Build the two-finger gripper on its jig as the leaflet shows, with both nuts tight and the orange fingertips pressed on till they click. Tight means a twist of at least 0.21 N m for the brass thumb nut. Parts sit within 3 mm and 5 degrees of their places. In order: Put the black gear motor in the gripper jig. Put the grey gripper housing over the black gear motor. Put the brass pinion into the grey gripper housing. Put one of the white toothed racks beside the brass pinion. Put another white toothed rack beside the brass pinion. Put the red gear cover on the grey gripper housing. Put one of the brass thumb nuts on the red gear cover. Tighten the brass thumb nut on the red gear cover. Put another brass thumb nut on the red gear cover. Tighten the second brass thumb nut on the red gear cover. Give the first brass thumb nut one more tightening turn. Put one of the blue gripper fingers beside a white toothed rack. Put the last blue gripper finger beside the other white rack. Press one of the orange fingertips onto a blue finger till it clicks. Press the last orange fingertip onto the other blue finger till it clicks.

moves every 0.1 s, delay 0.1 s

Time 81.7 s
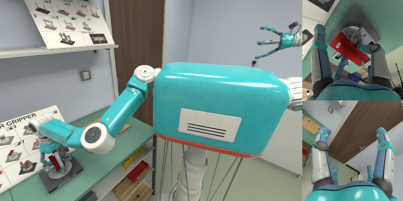C526 R642510447421514559561508579126t500427623i572500623m500572623r428500623e698568389 L384639369499600500563501578038t500524623i580500620m500473623r424500622e452584346

L500478500t500506500i503500498m500496500r496500498
L500469500t500506500i509500494r488500493
L500467500i510500493r485500491
L500478500i511500492r487500492e498494498
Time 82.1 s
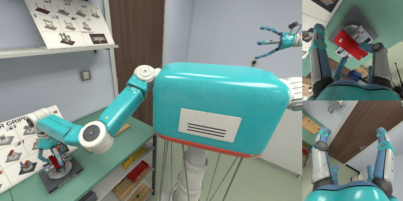C526 R642510447421514559561508579126t500427623i572500623m500572623r428500623e698568389 L384628369499600500563501578047t500530623i584500617m500469623r418500618e451579343

Li509500493r490500493e499500501
Lr494500495
Lt500501500i504500497
Lm500499500
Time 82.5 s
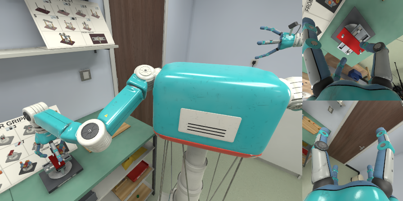C526 R642510447421514559561508579126t500427623i572500623m500572623r428500623e698568389 L384625369499600500563501578049t500531623i595500609m500469623r406500611e451579343

Lt500506502i498500502m500494502r501500501
Lt500519504i489500508m500481504r508500506
Lt500530503i482500512m500468502r516500510
Lt500532498i480500511m500466498r519500510
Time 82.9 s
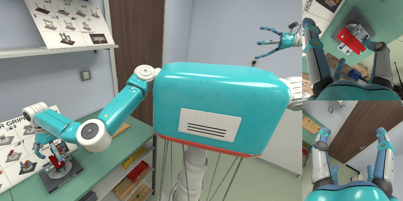C526 R642510447421514559561508579126t500427623i572500623m500572623r428500623e698568389 L384625369499600500563501578086t500550627i587500616m500451627r414500616e451579343

Lt500522496i486500507m500476496
Lt500512497r507500503
hold
hold
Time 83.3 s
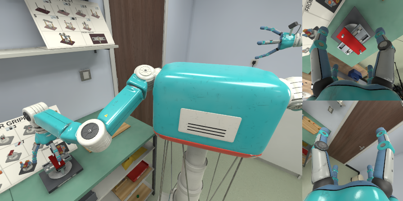C526 R642510447421514559561508579126t500427623i572500623m500572623r428500623e698568389 L384625369499600500563501578126t500573623i573500623m500428623r427500623e451579343

L502489509499497503500t500495500i495500500m500504500r505500500
L505481520498493508500t500488500i487500500m500512500r513500500
L510487533497490514500t500488500i488500500m500512500r512500500e512514501
L513497544498487519500t500491500i488500500m500511500r511500500e515526507
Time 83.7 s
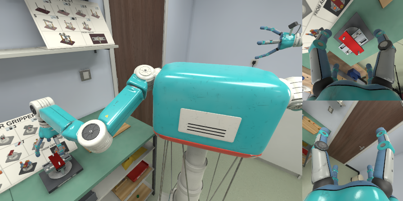C526 R642510447421514559561508579126t500427623i572500623m500572623r428500623e698568389 L386620377487599497554510583111t500562624i562500623m500438624r438500623e454581343

L514505551502484522500t500494500i488500500m500511500r512500500e517534513
L514509552506483521500t500495500i488500500m500511500r512500500e518538519
L514510554510482517500t500495500i488500500m500511500r512500500e515540527
L513510555514480512500t500494500i488500500m500511500r512500500e509536532
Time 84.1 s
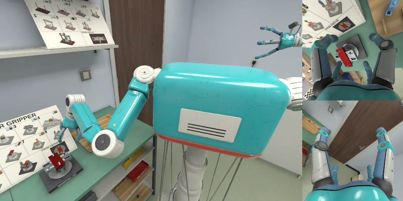C526 R642510447421515559561508579126t500427623i572500623m500572623r428500623e698568389 L392623400460591498527514595091t500555624i548500623m500451623r452500623e461597351

L508511556516480504500t500492500i488500500m500511500r512500500e492521528
L502510556516481496500t500491500i489500500m500512500r511500500e473504523
L494510554514481488500t500491500i495500500m500505500r505500500e458494527
L488511552510481482500t500492500i496500500m500505500r505500500e450488535
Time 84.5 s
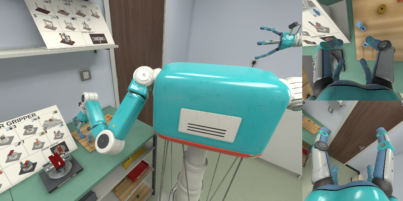C526 R642510447421514559561508579126t500427623i572500623m500572623r428500623e698568389 L395628425464593507497492600069t500545624i536500623m500463624r464500623e452601364

L483510552505481479500t500489500m500504500r503500500e446482543
L479510551501483478500t500495499i490500498m500510498r510500498e447476550
L479514546499486481500t500497500i499500500m500502500r501500500e456473549
L480520540498489486500t500497500e469480549
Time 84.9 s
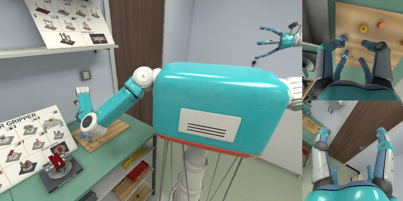C526 R642510447421514559561508579126t500427623i572500623m500572623r428500623e698568389 L388634448493600503470496595054t500536623i530500622m500469623r470500623e430591385

L485525528498494493500t500497500
L491528517500498498500
L496524507
L499517502
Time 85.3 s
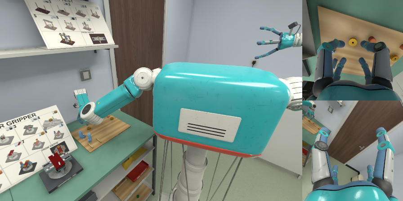C526 R642510447421515559561508579126t500427623i572500623m500572623r428500623e698568389 L384646457500600501464500593054t500534623i534500623m500467624r467500623e427591398

L500509500
L500503499
hold
hold
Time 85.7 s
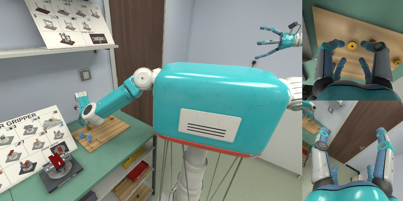C526 R642510447421514559561508579126t500427623i572500623m500572623r428500623e698568389 L384648457500600501464499593054t500534623i534500623m500467624r467500623e428592399

hold
L499508500t500495500i495500500m500506500r505500500
L499518500
L500521500t500494500i495500500m500506500r505500500
L500519500t500494500i495500500m500506500r505500500
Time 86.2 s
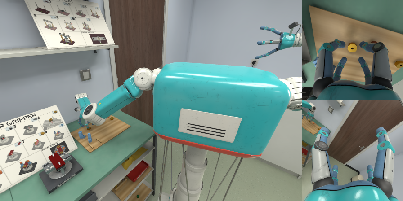C526 R642510447421514559561508579126t500427623i572500623m500572623r428500623e698568389 L384654457500600501464499593045t500529623i530500623m500471624r471500623e429593400

L500511499t500494500i495500500m500506500r505500500
Lt500494500i495500500m500506500r505500500
L500499500t500494500i495500500m500506500r505500500
Lt500494500i495500500m500506500r505500500
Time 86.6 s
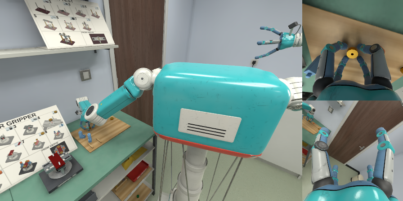C526 R642510447421514559561508579126t500427623i572500623m500572623r428500623e698568389 L384658457500600501464499593031t500522623i524500623m500478624r476500623e430594401

Lt500494500i495500500m500506500r506500500
Lt500498500i495500500m500502500r506500500
Lt500500499i494500500m500501499r506500500
Lt500497499i498500499m500505498r502500499
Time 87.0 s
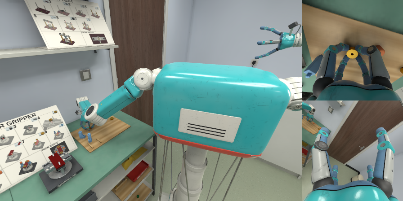C526 R642510447421514559561508579126t500427623i572500623m500572623r428500623e698568389 L384658457500600501464499593025t500519624i520500624m500480625r481500624e430594401

Lt500491497i491500496m500512495r509500496
Lt500486494i484500491m500519491r516500491
Lt500484492i480500489m500523488r520500489
hold
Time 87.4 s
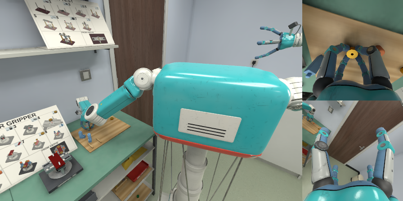C526 R642510447421514559561508579126t500427623i572500623m500572623r428500623e698568389 L384658457500600501464499593022t500517624i518500623m500481624r483500623e430594401

L500496500500499500500
L500484499501493502500e501501494
L500471498502486505500e502500486
L502464495505479508500e505502478
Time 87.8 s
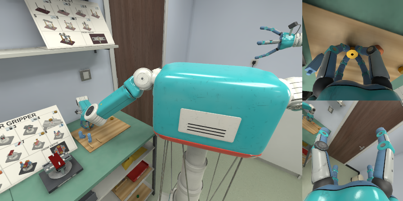C526 R642510447421515559561508579126t500427623i572500623m500572623r428500623e698568389 L384653457497600502457497590022t500517623i518500623m500482624r483500623e430594398

L504464492507473511500e510506474
L505467488509470511500e514510474
L505471486510470511500e516511475
L506476482511470510500e514505472
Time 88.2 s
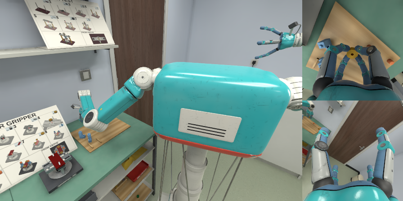C526 R642510447421514559561508579126t500427623i572500623m500572623r428500623e698568389 L385638453480598510427479564021t500517623i518500623m500482624r483500623e435598386

L506481479512469508500e517506473
L507486476512468507500e519506475
L508490476512469505500e520506477
L508493475513469504500e523509480
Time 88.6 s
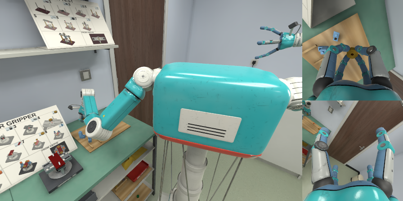C526 R642510447421515559561508579126t500427623i572500623m500572623r428500623e698568389 L387631443463592513410461519021t500517623i518500623m500482624r483500623e443600374

L508495475513469503500e522507481
L508496474513469501500e521506483
L507496474513468499500e518503484
L506496474512468498500e516503488
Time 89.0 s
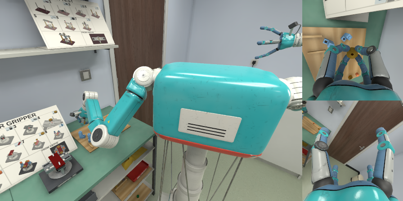C526 R642510447421514559561508579126t500427623i572500623m500572623r428500623e698568389 L390629432455589512414461468021t500517623i518500623m500482624r483500623e452603366

L505496474512468497500e513500488
L504496474512469495500e508495487
L502495473511469494500e505495489
L499496473510469493500e502495491
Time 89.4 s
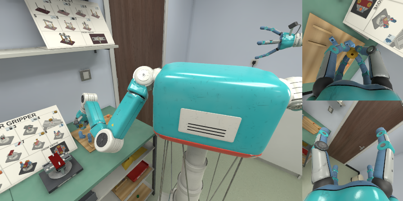C526 R642510447421514559561508579126t500427623i572500623m500572623r428500623e698568389 L392628420457590507438476425021t500517623i518500623m500482624r483500623e456602361

L498496474510468492500e498493492
L496495473509468491500e494488490
L494495472508469490500e493489493
L492494472507469489500e490487494
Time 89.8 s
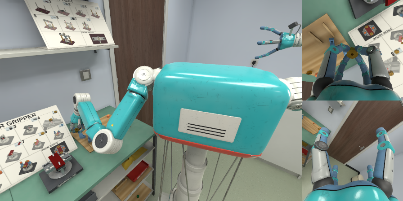C526 R642510447421514559561508579126t500427623i572500623m500572623r428500623e698568389 L390626408468595501479494402021t500517623i518500623m500482624r483500623e454598357

L491495472507469488500e489489497
L488494470506469487500
L486494468505470487500
L484495465504471488500
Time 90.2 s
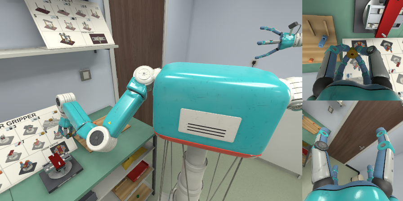C526 R642510447421514559561508579126t500427623i572500623m500572623r428500623e698568389 L385624395487599499526502404021t500517623i518500623m500482624r483500623e448593357

L482496462503473490500
L483500463501484495500
L486506467
L491511478
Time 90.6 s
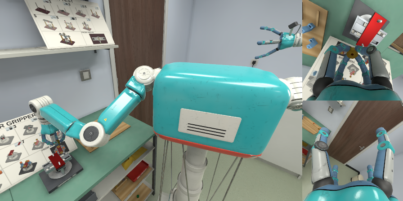C526 R642510447421514559561508579126t500427623i572500623m500572623r428500623e698568389 L378625379500600500555500416021t500517623i518500623m500482624r483500623e444588357

L496513490
L499510497
L500504500500500500500
hold
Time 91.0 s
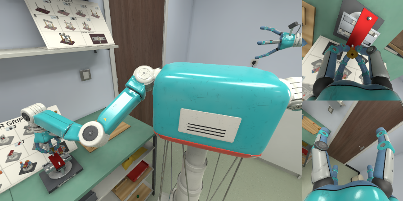C526 R642510447421514559561508579126t500427623i572500623m500572623r428500623e698568389 L376630375500600500555500416021t500517623i518500623m500482624r483500623e444589357

L500499500
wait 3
L500500500
L500501499
L501502499
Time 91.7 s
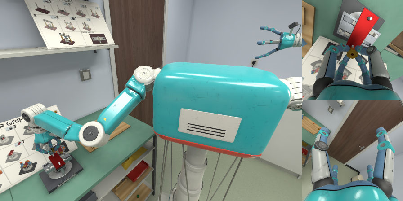C526 R642510447421514559561508579126t500427623i572500623m500572623r428500623e698568389 L376630375500600500555500416021t500517623i518500623m500482624r483500623e445589357

L501502499501500500500
L500502499
L500503499
L500503500
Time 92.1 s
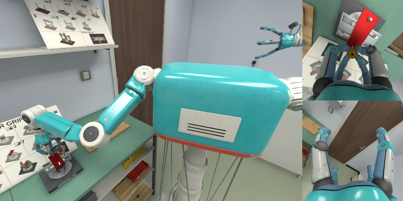C526 R642510447421514559561508579126t500427623i572500623m500572623r428500623e698568389 L376631375500600501555501416021t500517623i518500623m500482624r483500623e445589357

L500503500
L500504500
L501504500
L501503500
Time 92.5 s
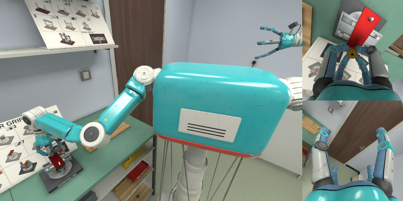C526 R642510447421514559561508579126t500427623i572500623m500572623r428500623e698568389 L376634375500600501555501416021t500517623i518500623m500482624r483500623e445590357

L500503500
L500503500
hold
hold
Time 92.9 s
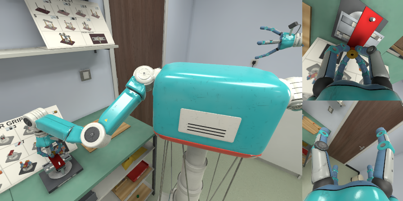C526 R642510447421514559561508579126t500427623i572500623m500572623r428500623e698568389 L376635375499600501555501416021t500517623i518500623m500482624r483500623e446590357

hold
L500500500500523500500t500480488i475500486m500528483r526500484e500497497
L500500500500546500500t500479487i474500484m500530481r527500482
L500500500500555500500
L500500500500555500500r527500482e499488491
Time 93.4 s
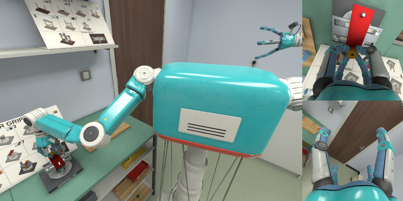C526 R642510447421514559561508579126t500427623i572500623m500572623r428500623e698568389 L376635375499600501514501401021t500516623i518500622m500482624r483500623e445587354

L501500500500555500500
L501500500499554500500
L501500499499555500500
L501500499500555499500e499495497
